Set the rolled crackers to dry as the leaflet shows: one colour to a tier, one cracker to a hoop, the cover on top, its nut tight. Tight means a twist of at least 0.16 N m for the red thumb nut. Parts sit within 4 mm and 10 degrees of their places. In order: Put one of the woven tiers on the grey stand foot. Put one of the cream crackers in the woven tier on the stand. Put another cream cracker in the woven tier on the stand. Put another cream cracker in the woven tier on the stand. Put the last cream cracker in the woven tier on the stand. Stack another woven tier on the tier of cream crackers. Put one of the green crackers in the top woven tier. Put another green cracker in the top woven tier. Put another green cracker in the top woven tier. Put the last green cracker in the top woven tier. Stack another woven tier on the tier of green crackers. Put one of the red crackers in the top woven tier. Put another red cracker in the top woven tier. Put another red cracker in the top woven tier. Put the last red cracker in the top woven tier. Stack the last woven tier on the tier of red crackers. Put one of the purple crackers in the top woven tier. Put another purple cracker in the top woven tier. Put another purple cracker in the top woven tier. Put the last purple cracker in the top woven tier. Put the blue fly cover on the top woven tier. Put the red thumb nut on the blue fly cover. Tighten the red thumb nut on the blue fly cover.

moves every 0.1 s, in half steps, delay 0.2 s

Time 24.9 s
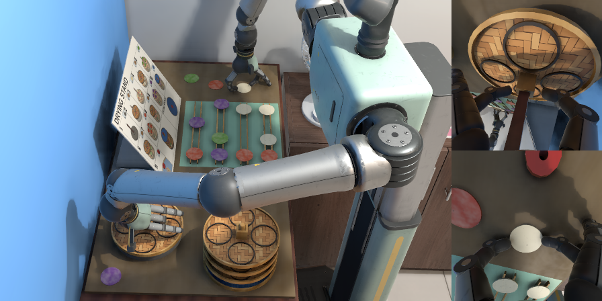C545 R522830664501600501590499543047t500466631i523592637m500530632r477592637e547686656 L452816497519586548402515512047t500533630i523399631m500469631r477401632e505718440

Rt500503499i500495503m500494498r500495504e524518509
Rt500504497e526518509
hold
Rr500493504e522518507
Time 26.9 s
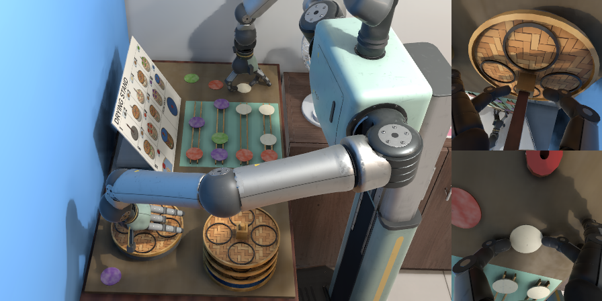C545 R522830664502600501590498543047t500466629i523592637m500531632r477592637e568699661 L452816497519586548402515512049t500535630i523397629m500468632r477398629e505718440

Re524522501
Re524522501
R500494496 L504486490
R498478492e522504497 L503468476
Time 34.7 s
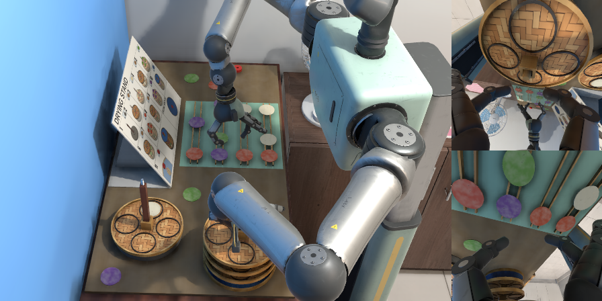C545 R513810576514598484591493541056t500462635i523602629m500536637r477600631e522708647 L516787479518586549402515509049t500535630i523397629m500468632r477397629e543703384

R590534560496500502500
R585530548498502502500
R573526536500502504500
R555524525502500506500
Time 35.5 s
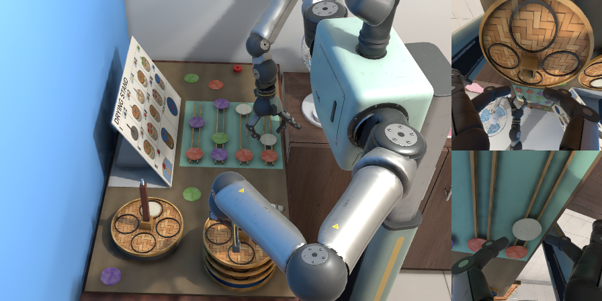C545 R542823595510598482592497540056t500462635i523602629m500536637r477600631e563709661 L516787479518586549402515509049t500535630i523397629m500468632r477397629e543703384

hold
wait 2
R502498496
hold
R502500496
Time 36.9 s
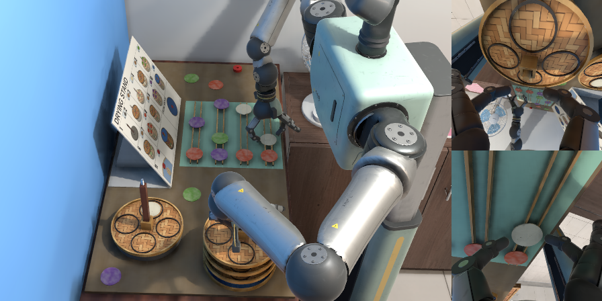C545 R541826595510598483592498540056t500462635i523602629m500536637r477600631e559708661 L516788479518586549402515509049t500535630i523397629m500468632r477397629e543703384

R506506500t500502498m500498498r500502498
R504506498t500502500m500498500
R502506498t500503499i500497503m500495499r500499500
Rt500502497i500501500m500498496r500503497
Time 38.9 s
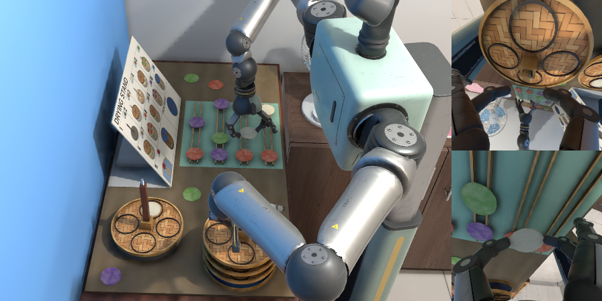C545 R522816588509598482592499539051t500465633i523582643m500533634r477583642e548710659 L516787479518586549402515509049t500535630i523397629m500468632r477397629e543703384

R432474438504542502500e415500466
R430476428506552502500
R426478418506556502500
R430482412504558502500
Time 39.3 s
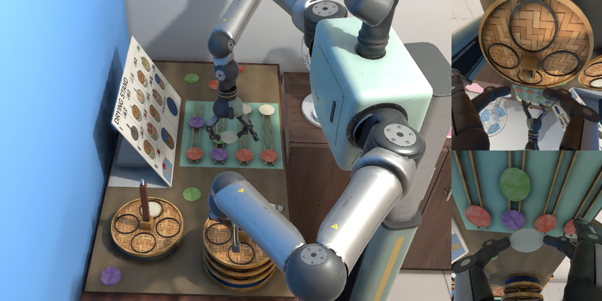C545 R506810576504598483599499516051t500465633i523582643m500533634r477583643e532712653 L516787479518586548402515509049t500535630i523397629m500468632r477397629e543703384

R434484410504558502500
R437486404504558500500
R441492402506558500500e405500391
R443496397506558500500e415502384
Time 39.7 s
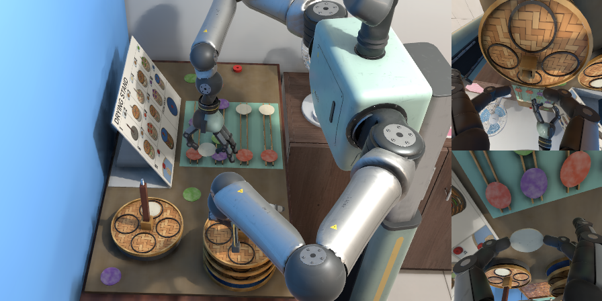C545 R490807557497599486596499473051t500465633i523582643m500533634r477582643e510713638 L516787479518586549402515509049t500535630i523397629m500468632r477397629e543703384

R449498395504558498500e427494376
R453502391504558498500e436488370
R457506393504556498500e448490365
R469510401504554498500e463488373
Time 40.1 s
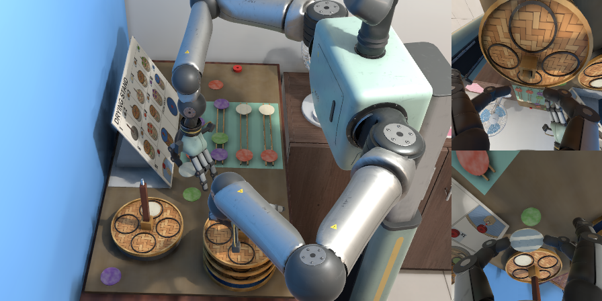C545 R478807535494600492576499435051t500465633i523582643m500533634r477582643e491713613 L516787479518586549402515509049t500535630i523397629m500468632r477397629e543703384

R478512413502546498500e477496389
R482514418500530500500
R486524422500518500500
R486528426
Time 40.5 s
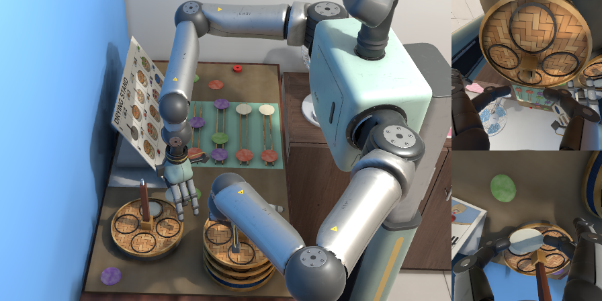C545 R470809514494600497547501412051t500465633i523582643m500533634r477582643e483710586 L516787478518586549402515509049t500535630i523397629m500468632r477397629e543703384

R486532434
R493534456
R498530482
R500518496
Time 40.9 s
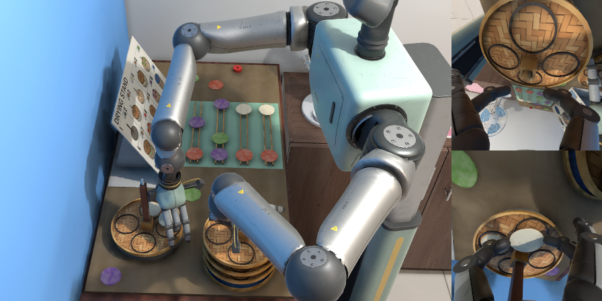C545 R467816498494600498543501410051t500465633i523582643m500533634r477582643e483715568 L516788478518586549402515509049t500535630i523397629m500468632r477397629e543703384

R502504502
hold
hold
hold
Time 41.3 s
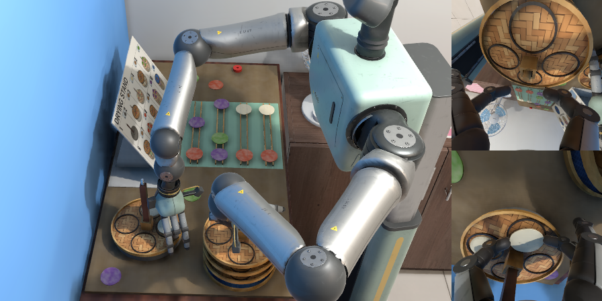C545 R467819497494600498543501410051t500465633i523582643m500533634r477582643e483718565 L516787479518586549402515509049t500535630i523397629m500468632r477397629e543703384

hold
R502498504
R502498506
hold
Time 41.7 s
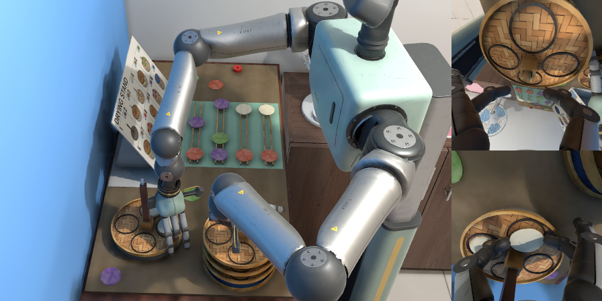C545 R467819497494600498543501410051t500465633i523582643m500533634r477582643e483718565 L516787478518586549402515509049t500535630i523397629m500468632r477397629e543703384

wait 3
R502500504500502500500
hold
R502500504t500503499m500497500
R502500502t500501500m500499500
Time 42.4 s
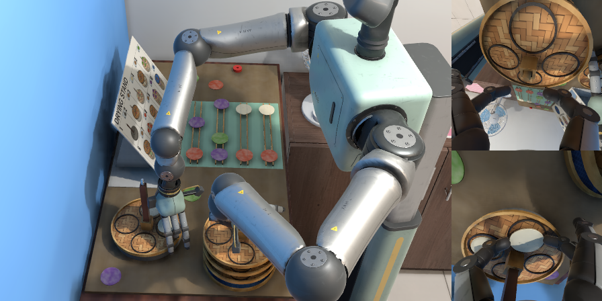C545 R467820497494600498542501409051t500465633i523582643m500533634r477582643e483718566 L516787478518586549402515509049t500535630i523397629m500468632r477397629e543703384

Rt500500501m500500501
R502496502t500499501m500500501
R502494502m500499500
R502494502m500500501
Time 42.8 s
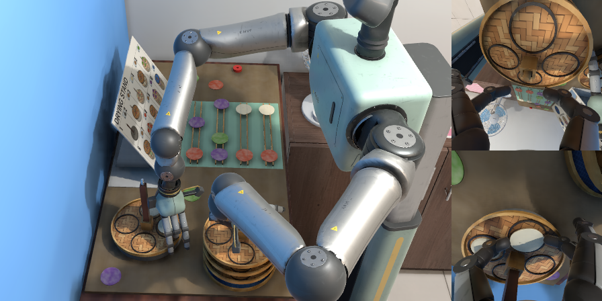C545 R467820497494600498542501409052t500465633i523582643m500534635r477582643e483719565 L516787478518586549402515509049t500535630i523397629m500468632r477397629e543703384

R502492506t500498503m500502503
R503480520t500498503m500503504
R503468538500502500500t500499502i500504498m500500501r500504498
R506464564500506498500t500500499i500512493m500499499r500512493
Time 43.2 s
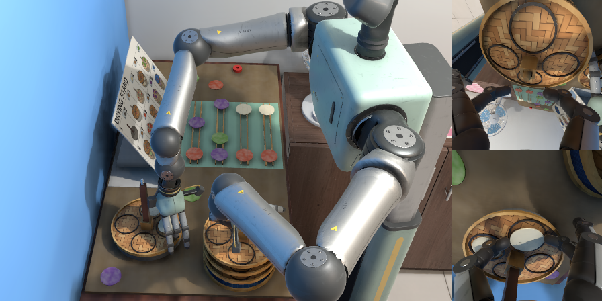C545 R467819498494600498542501409055t500463635i523582643m500536636r477582643e483718566 L516787478518586549402515509049t500535630i523397629m500468632r477397629e543703384

R512468590500510498500i500515490m500499498r500513491e498476582
R521476607500512498500i500513491r500512492
R529484615502514498500i500510493r500510492
R539492619502514498500i500506495r500507494
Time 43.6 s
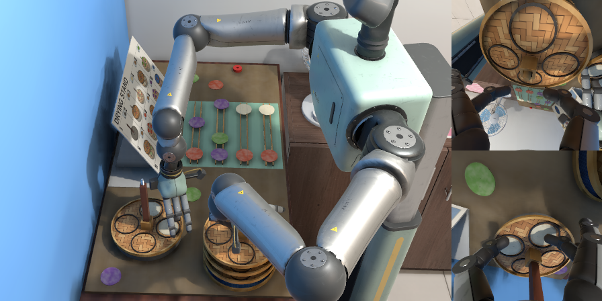C545 R468812510494600498538500408056t500462636i523592638m500536637r477591638e482713579 L516787478518585549402515509049t500535630i523397629m500468632r477397629e543703384

R547496615500512498500i500504497
R555502615502512496500r500504496e537494605
R559506612502514496500r500504496
R561508608502514498500
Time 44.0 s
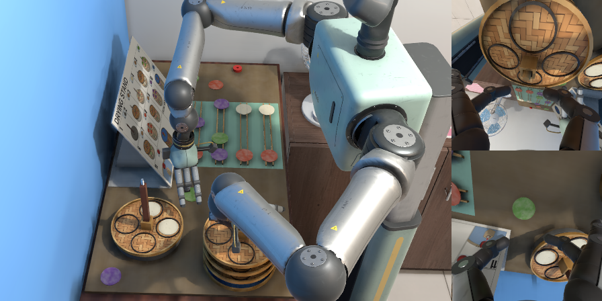C545 R476810535495600499529500404056t500462635i523601630m500536637r477598633e487712604 L516787479518586549402515509049t500535630i523397629m500468632r477397629e544703384

R563512606502512498500
R561512602500512498500
R561510600500514498500r500504496
R561508604502514496500
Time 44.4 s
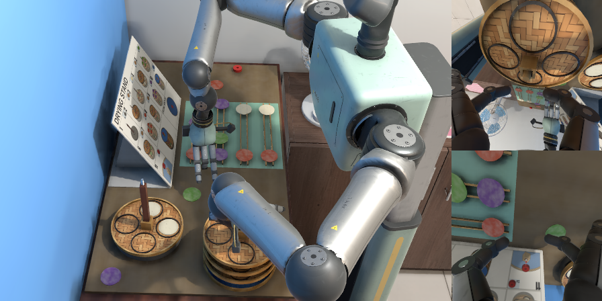C545 R489812559497600500520501402056t500462635i523603629m500536637r477598633e499712626 L516787479518586549402515509049t500535630i523397629m500468632r477397629e544703384

R561506606502512496500
R557506607500512498500
R555508609500512498500r500504496
R551510611502510498500
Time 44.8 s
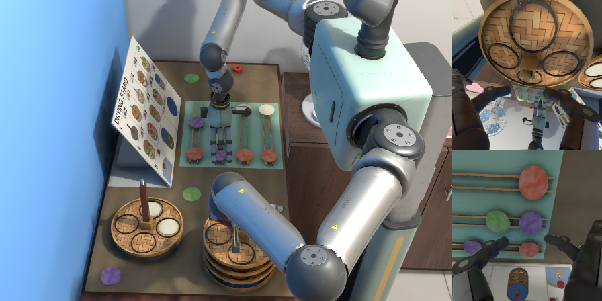C545 R502814581499600500510500400056t500462635i523603629m500536637r477598634e520713646 L516787479518586549402515509049t500535630i523397629m500468632r477397629e543703384

R545510609502508500500
R539512609500504500500
R537512611e621486519 Le498502502
R531512601r500504497e600492507
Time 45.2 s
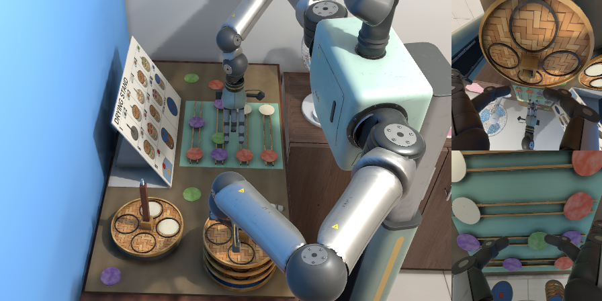C545 R512816605500600501502501400056t500462635i523603629m500536637r477597634e549710659 L516787479518586549402515509049t500535630i523397629m500468632r477397629e543703384

R526514585
R520518563
R513520544r500504496
R507512522
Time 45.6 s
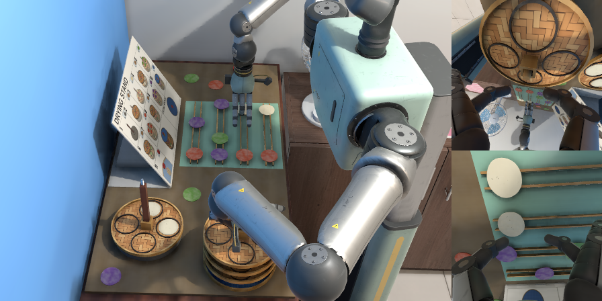C545 R519819627500600500502500400056t500462635i523603629m500536637r477599633e571707661 L516787479518586549402515509049t500535630i523397629m500468632r477397629e543703384

Rr500504497
Rr500503498
Rr500503497
hold
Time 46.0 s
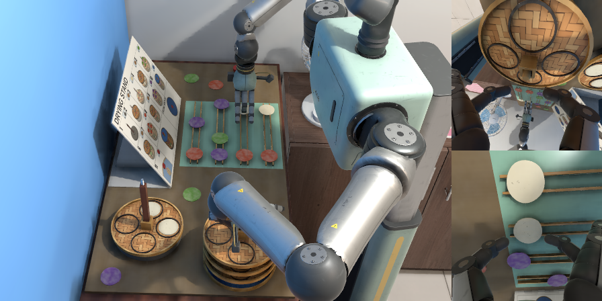C545 R521823633500600500502500400056t500462635i523603629m500536637r477600632e574707661 L516787479518586549402515509049t500535630i523397629m500468632r477397629e543703384

Rr500502498
R500498496
R500498494
hold
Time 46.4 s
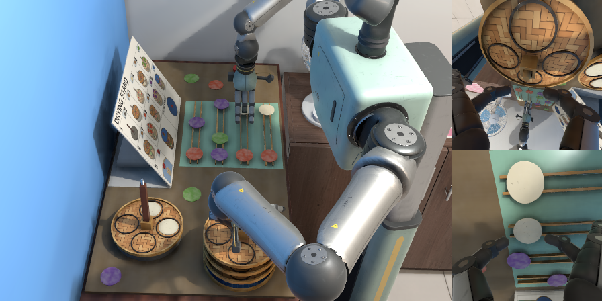C545 R521822633500600500502500400056t500462635i523603629m500536637r477600631e574707661 L516787479518586549402515509049t500535630i523397629m500468632r477397629e543703384

hold
hold
R506512500
R508524500
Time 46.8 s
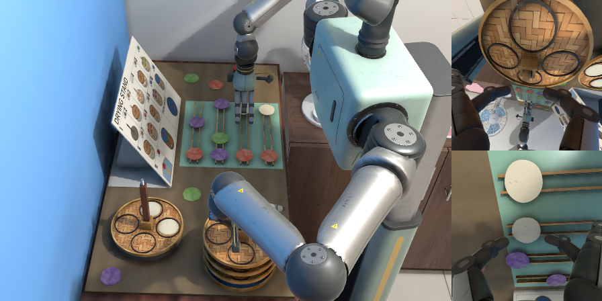C545 R521822632500600500502500400056t500462635i523603629m500536637r477601631e573707661 L516787479518586549402515509049t500535630i523397629m500468632r477397629e543703384

R508524500
R504514500
R502508498
R502506498t500502498m500499498r500501499
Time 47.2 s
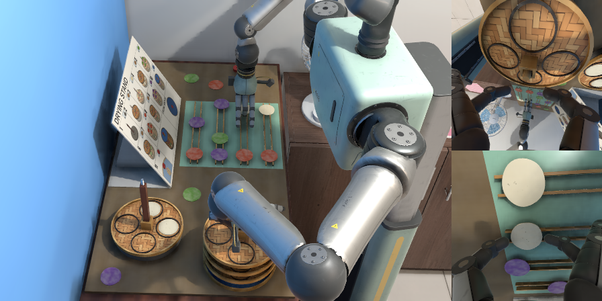C545 R521827632500600500502500400056t500462635i523603629m500536637r477601630e571707661 L516787479518586549402515509049t500535630i523397629m500468632r477397629e543703384

R502506498t500502499m500498499
R502506498t500504499i500497502m500495499r500499501
R502504500t500502496i500500499m500498496r500502498
Rt500499501i500501499m500500499
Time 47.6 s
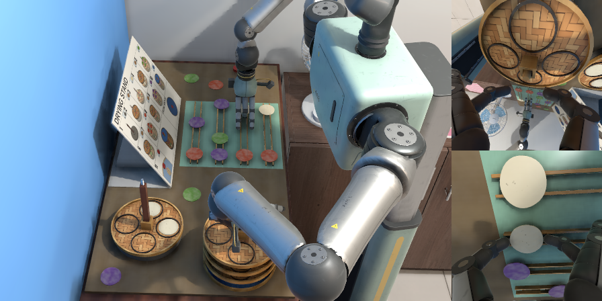C545 R521829632500600500502500400054t500463634i523602629m500535635r477600631e570707661 L516787479518586549402515509049t500535630i523397629m500468632r477397629e543703384

Rt500501501i500500501m500496500r500501499
Rt500502502i500496504m500494501r500497502
Rt500503500i500494505m500493498r500495504
Rt500504499i500492506m500495498r500495504
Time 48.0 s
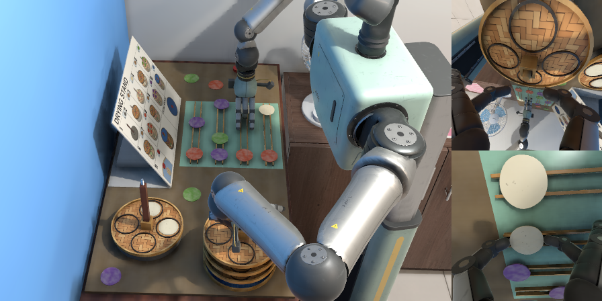C545 R522829632500600500502500400053t500464633i523602630m500534635r477599632e569707661 L516787479518586549402515509049t500535630i523397629m500468632r477397629e543703384

Ri500495504r500497502
R502498498
R502482496r500499501
R498464490
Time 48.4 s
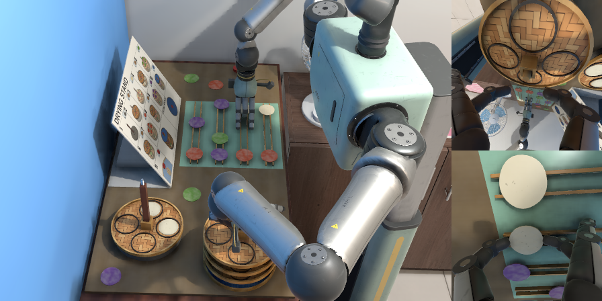C545 R522829632500600500502500400051t500464633i523592638m500533634r477592638e569707661 L516787479518586549402515509049t500535630i523397629m500468632r477397629e543703384

R489448472i500499500e508504500
R483438450
R472440425502508500500
R465448403500518500500t500504498i500495503
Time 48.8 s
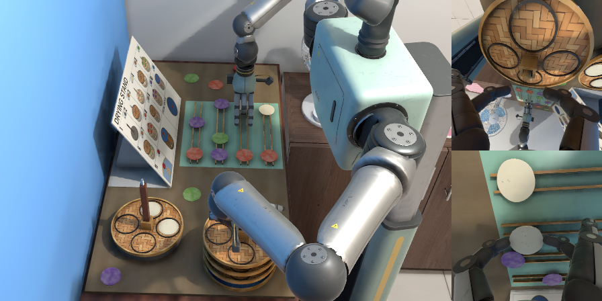C545 R520821628500600500502500400051t500464633i523591639m500533634r477591639e572707661 L516787479518586549402515509049t500535630i523397629m500468632r477397629e543703384

R463456389500524500500i500493504
R467464387500524500500
R469472381500524502500
R475478383500524502500i500497501
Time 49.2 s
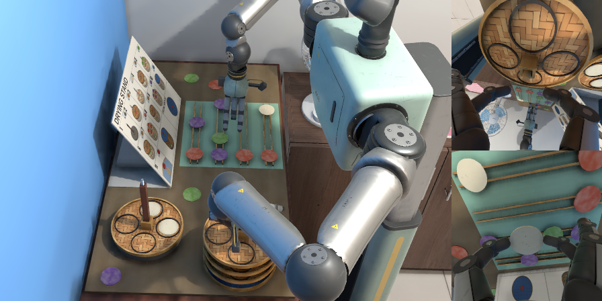C545 R512810607499600501489501401051t500465632i523586641m500533634r477591639e557708660 L516787479518586549402515509049t500535630i523397629m500468632r477397629e543703384

R477482381500524500500e350502432
R475486379500524500500e350496412
R475488379500524500500e355476390
R475488381500524502500e369462377
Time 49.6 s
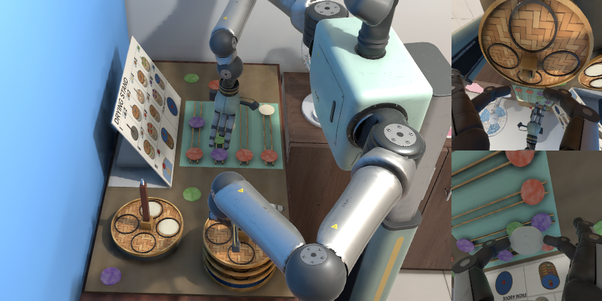C545 R506806582499600501471501404051t500465632i523582643m500534634r477591639e526710650 L516787479518586548402515509049t500535630i523397629m500468632r477397629e543703384

R473484379500524502500e388458369
R475486379500524500500e408464364
R475490377498524502500e428476368
R475494379498524502500e447490371
